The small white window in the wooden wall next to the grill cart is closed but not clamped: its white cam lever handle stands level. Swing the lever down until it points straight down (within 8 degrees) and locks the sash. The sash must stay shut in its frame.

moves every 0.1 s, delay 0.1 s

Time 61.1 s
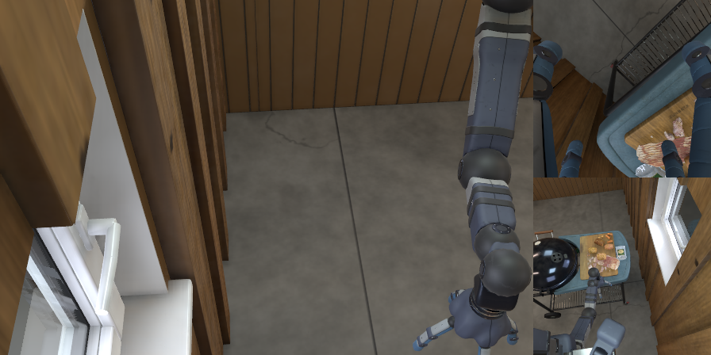C552 R586767365500600500506500400150t500414647i586500647m500586647r414500647e597723429

hold
R496495498497502500500t500504500i496500500m500496500r504500500
R489487496493505500500t500507500i493500500m500493500r507500500
R482480495489508499500t500510500i491500500m500491500r509500500
R478475494486510499500t500510500i490500500m500490500r510500500
R477472495485510499500t500508500i490500500m500490500r510500500
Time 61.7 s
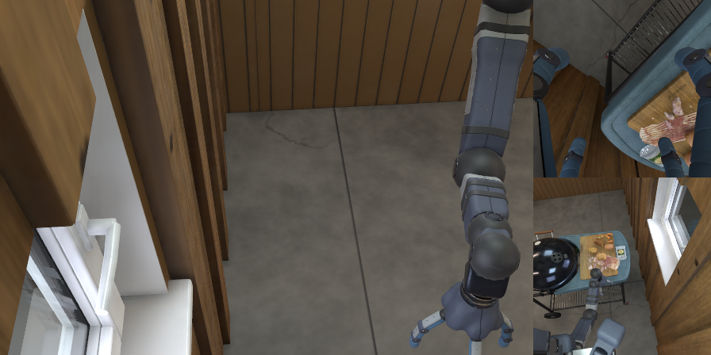C552 R581761363500599488497488401137t500424647i577500647m500577647r423500647e595724430

R477471496485510500500t500506500i490500500m500490500r510500500
R477471497485511500500t500505500i489500500m500489500r511500500
R477471498485511499500t500506500i489500500m500489500r511500500
R477470498485511499500t500507500i489500500m500489500r511500500
R477469498485510500500t500507500i489500500m500489500r511500500
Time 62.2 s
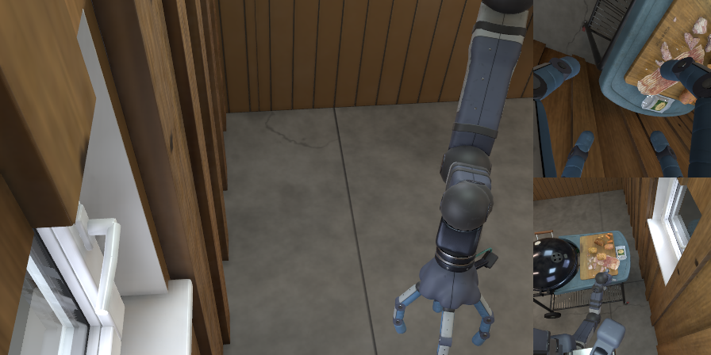C552 R568745361497592460478461411110t500434647i560500647m500560647r440500647e590727434

R477470498485510500500t500508500i489500500m500489500r511500500
R478470498485511499500t500508500i489500500m500489500r511500500
R478470498485511499500t500509500i489500500m500489500r511500500
R478469498484511500500t500508500i489500500m500489500r511500500
R478470498484511500500t500509500i494500500m500494500r506500500
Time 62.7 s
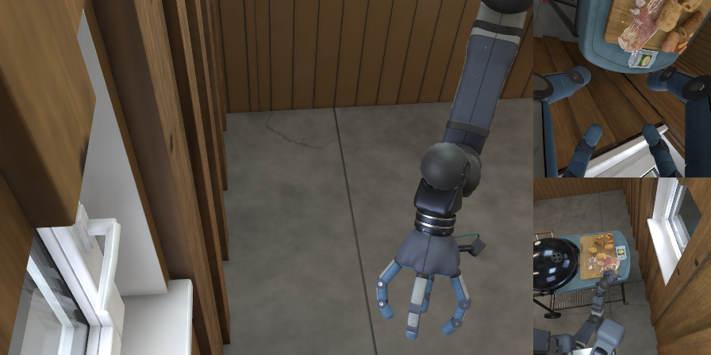C552 R556728359487577438461439431081t500447647i544500647m500544647r456500647e586728436

R479471499485510500500t500510499i494500499m500494499r506500499
R478470499485510500500t500510499i495500499m500495499r505500499
R478470500485511499500t500505500
R479470500484511499500t500504500i498500500m500498500r502500500
R480470500484511500500t500504500
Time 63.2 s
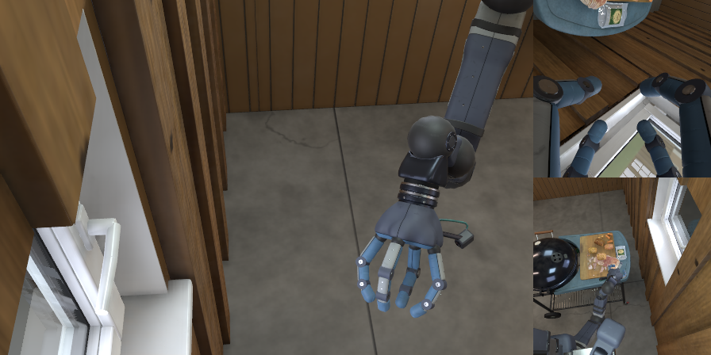C552 R544711358474557422450423460060t500460646i536500646m500536646r464500646e584727437

R480469500485511500500t500504499i494500499m500494499r506500499
R479469501485511500500t500511497i484500495m500484495r516500495
R479469501485511500500t500500501i500500501m500500501r500500501
R480469501485511500500t500498502i506500502m500506502r494500502
R480468501485512500500t500496501
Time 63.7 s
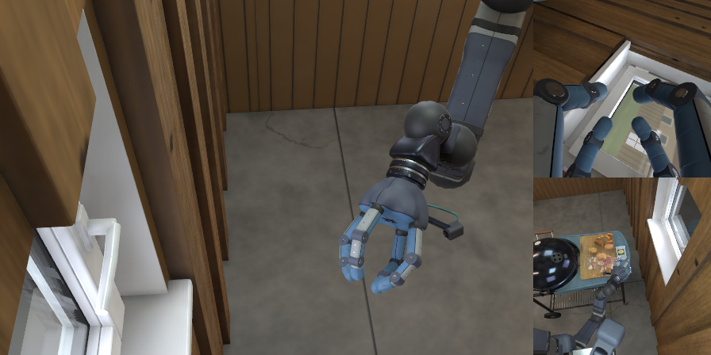C552 R532693358458534416444417494046t500467646i529500645m500529645r471500645e583726435

R480468501485512500500t500499500
R480467501486512499500
R481466501486512499500
R482466502486513499500
R483466503486513499500
